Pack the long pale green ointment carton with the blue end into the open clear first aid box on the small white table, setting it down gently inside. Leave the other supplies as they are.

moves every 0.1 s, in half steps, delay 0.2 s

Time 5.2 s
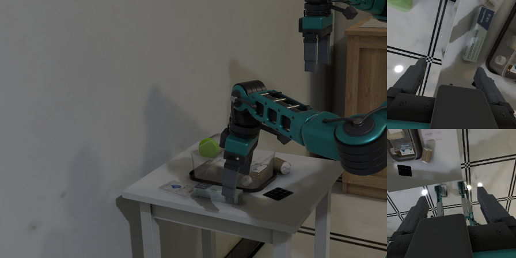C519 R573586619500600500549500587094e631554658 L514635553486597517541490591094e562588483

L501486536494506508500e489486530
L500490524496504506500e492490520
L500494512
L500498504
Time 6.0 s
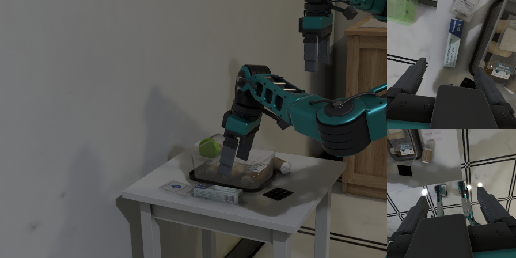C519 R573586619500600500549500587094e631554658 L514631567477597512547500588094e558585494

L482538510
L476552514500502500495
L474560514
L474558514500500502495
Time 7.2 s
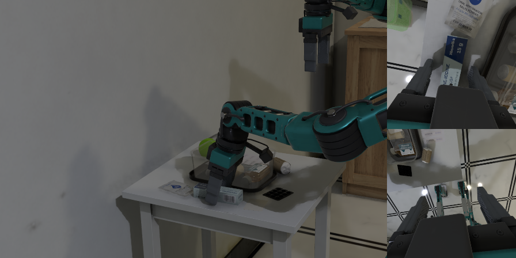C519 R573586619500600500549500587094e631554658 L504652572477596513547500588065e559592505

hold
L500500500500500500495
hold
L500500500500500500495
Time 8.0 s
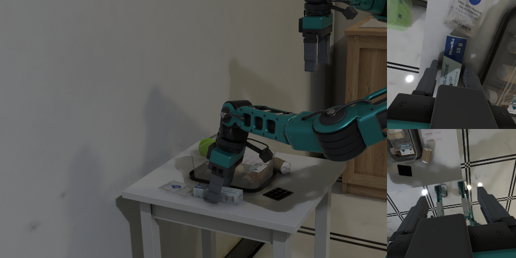C519 R573586619500600500549500587094e631554658 L504652572477597512547500588045e559592505

hold
L500500500500500500495
hold
L500500500500500500495
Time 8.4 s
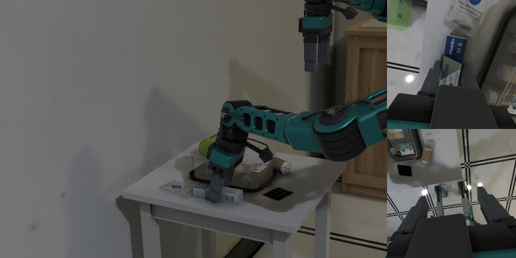C519 R573586619500600500549500587094e631554658 L504652572477597512547500588035e559592505

hold
L500500500500500500495
hold
hold
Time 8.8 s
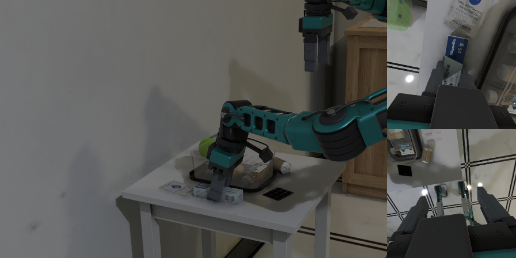C519 R573586619500600500549500587094e631554658 L504652572477597512547500588030e559592505

L500500500500500500505
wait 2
L500488500
L500474500
L498448502500500500505
L498428502
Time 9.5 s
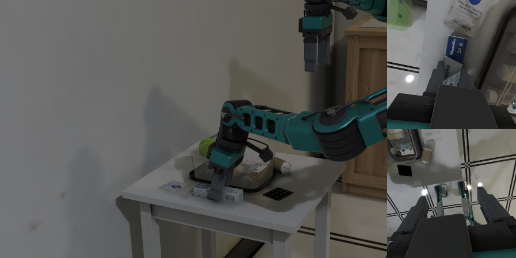C519 R573586619500600500549500587094e631554658 L504651572477597512547500588029e559592505

L500420500
L502424500e488464494
L500442500
L500464498
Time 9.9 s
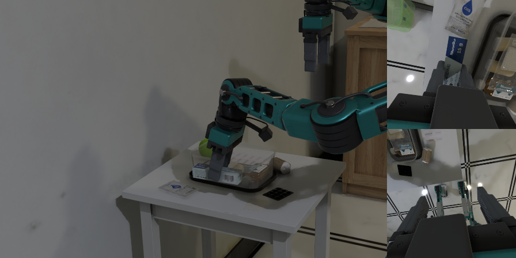C519 R573586619500600500549500587094e631554658 L504639572477596513547500588028e557587504

L500486500
hold
L500500502
hold
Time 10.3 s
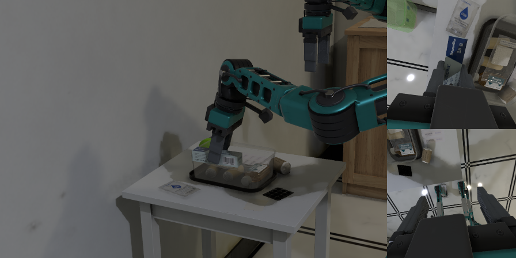C519 R573586619500600500549500587094e631554658 L504628572477597512547500588028e556582503

hold
L504500512
L510500528500502500500
L519500554500506500500
L527500576500508500500
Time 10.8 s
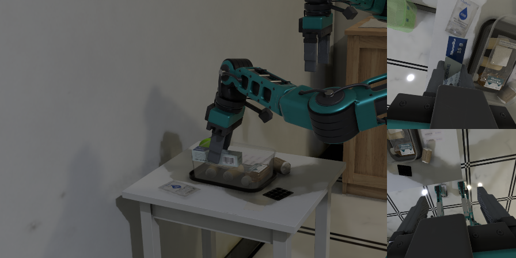C519 R573586619500600500549500587094e631554658 L505628573477597512547500588028e556582504

L534500591500508500500
L534502597500508500500
L532518587500508502500
L527536570500508502500
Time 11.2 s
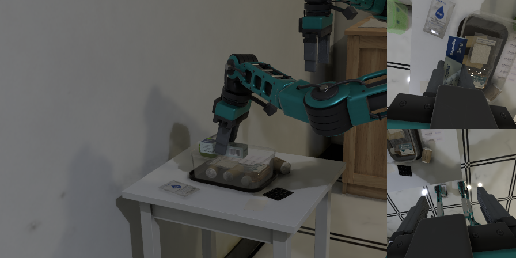C519 R573586619500600500549500587094e631554658 L510628588478597513552500585028e557582516

L515540540
L504532514
L500518502
hold
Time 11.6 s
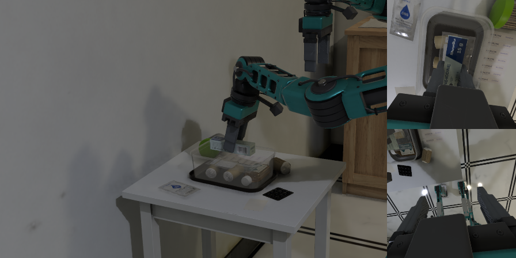C519 R573586620500600500549500587094e631554658 L516634603478597514556500583028e560584530

hold
hold
L500510498
L500522498
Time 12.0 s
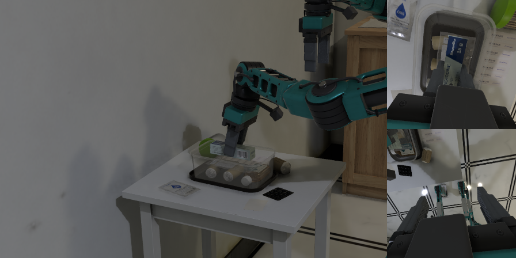C519 R573586620500600500549500587094e631554658 L516636604478597514556500583028e561585530

L500524500
L500520502
L500514500
L500508500
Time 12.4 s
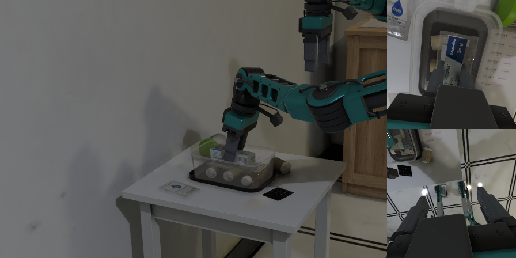C519 R573586620500600500549500587094e631554658 L516641604478597514556500583028e561586530

L500504500
L500502500
hold
hold
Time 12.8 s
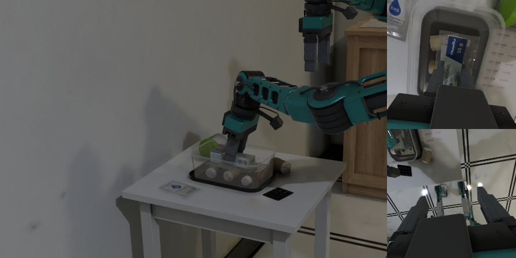C519 R573586619500600500549500587094e631554658 L516642604478596515556500583028e562587531

L500502500500500498521
hold
hold
hold
hold
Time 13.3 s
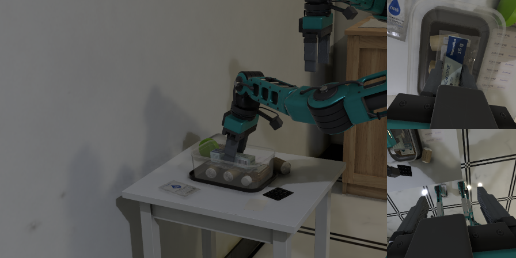C519 R573586619500600500549500587094e631554658 L516642604479597515556500583039e562587531

hold
L500492498e494492494
L502482498
L504462496
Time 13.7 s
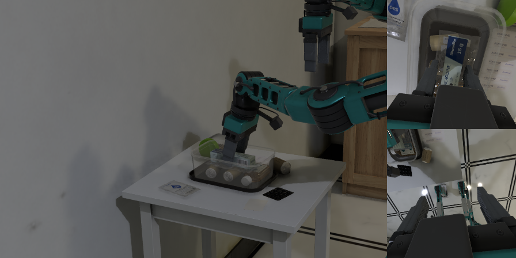C519 R573586619500600500549500587094e631554658 L516642604479597515556500583049e562587531

L508438494
L518420490
L530412483
L538418473
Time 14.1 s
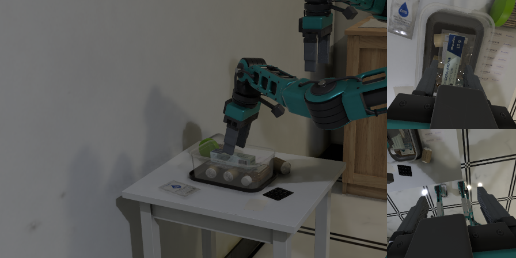C519 R573586619500600500549500587094e631554658 L517632603479597515556500583049e560584528

L541428469e485478462
L538446473e489482468
L526464482
L514482490
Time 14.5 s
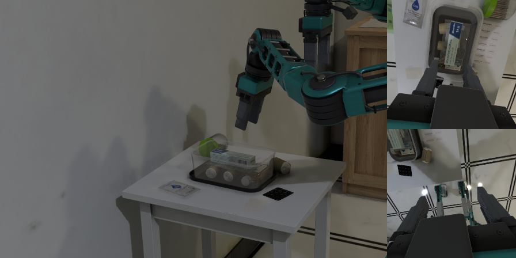C519 R573586619500600500549500587094e631554658 L525616598478596515556500583049e556579521

L506494496
hold
hold
hold
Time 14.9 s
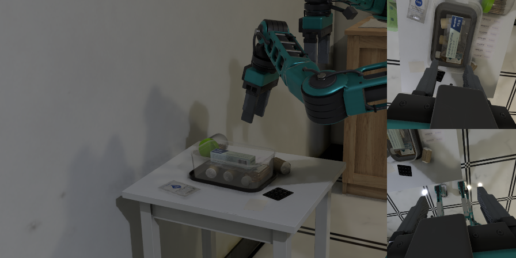C519 R573586619500600500549500587094e631554658 L528611595479597515556500583049e555578518

hold
hold
hold
hold
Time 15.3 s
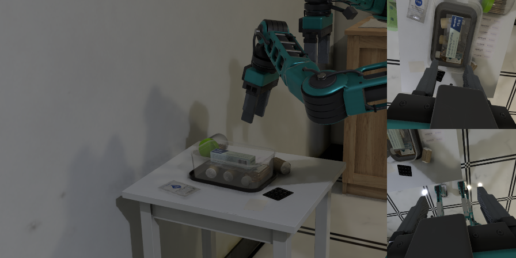C519 R573586619500600500549500587094e631554658 L528611595479597515556500583049e555578518

hold
hold
hold
hold
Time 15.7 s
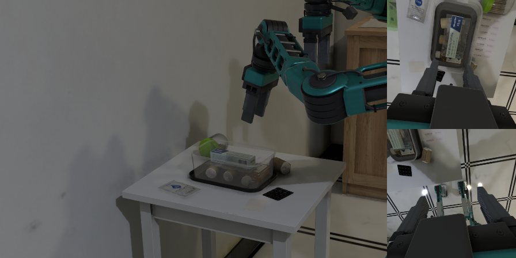C519 R573586619500600500549500587094e631554658 L528611595479597515556500583049e555578518

done
